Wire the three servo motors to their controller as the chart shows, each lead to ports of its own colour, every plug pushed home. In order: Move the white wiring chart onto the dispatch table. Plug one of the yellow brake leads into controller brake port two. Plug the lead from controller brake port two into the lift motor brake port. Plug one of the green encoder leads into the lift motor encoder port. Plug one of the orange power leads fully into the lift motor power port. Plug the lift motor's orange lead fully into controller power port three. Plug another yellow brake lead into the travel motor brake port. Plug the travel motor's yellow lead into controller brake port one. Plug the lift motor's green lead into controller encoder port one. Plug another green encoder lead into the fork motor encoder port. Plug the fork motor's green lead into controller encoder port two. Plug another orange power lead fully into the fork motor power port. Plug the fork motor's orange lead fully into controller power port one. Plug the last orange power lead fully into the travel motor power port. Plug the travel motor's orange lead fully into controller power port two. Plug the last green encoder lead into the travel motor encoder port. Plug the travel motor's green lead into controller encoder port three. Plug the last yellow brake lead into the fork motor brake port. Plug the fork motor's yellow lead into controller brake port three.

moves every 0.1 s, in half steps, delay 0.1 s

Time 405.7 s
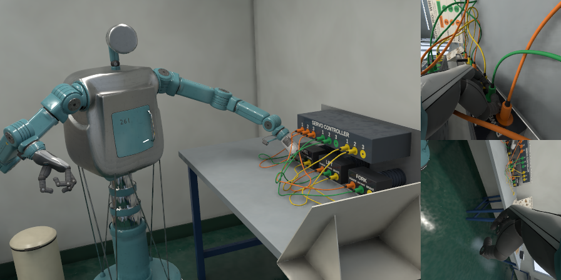C516 R373624550507586449594512532012t517528607i518566608m506544574e307609611 L591663705562576520482489598005t522468606i519441607m507455562e503595754

L496500499t500504501i500497500
L479490494t498506500i499493500m500501504
L458478485t496505500i498492500m500501506
L445476481t496502500m499500507
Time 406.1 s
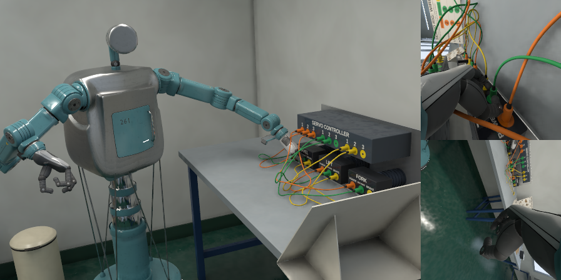C516 R373624550506586449594512532012t517528607i518566608m506544574e307609611 L589662704562576521482488598012t521473606i518436607m507456565e503595756

L437480479t497499500i499499500m499500506
L435480480t499498500i500501500m500500505
L434480482m500500504
L433478486
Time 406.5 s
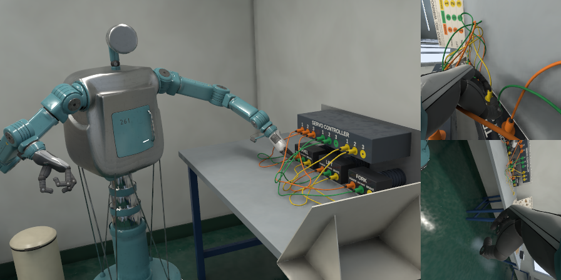C516 R373624550506586449594512532012t517528607i518566608m506544574e307609611 L576657700562576521482488598013t517473606i517433607m506456572e501593766

L433476486m500500501
L429470487500500500500
L428462491498498499500
L435442501497498497500
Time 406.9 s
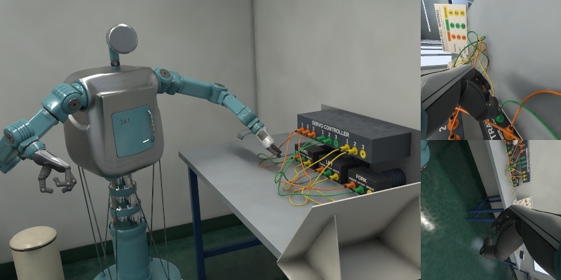C516 R373624550506586449594512532012t517528607i518566608m506544574e307609611 L561651697562575521482489598012t518472606i517433607m506456574e499591773

L452420513497496497500
L486410527497496497500
L520406537497496497500
L544410542497498497500
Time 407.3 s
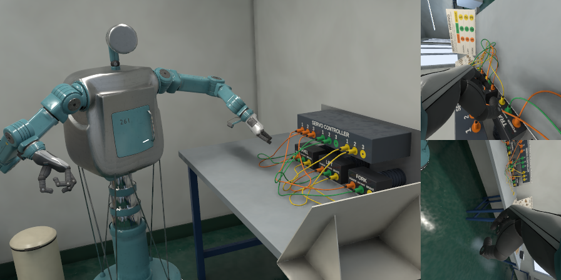C516 R373624550507586449594512532012t517528607i518566608m506544574e307609611 L554634701564574520479492597012t518472606i517433607m506456574e497583781

L554416543497498497500
L562420546497496497500
L563422546
L564426544499498498500
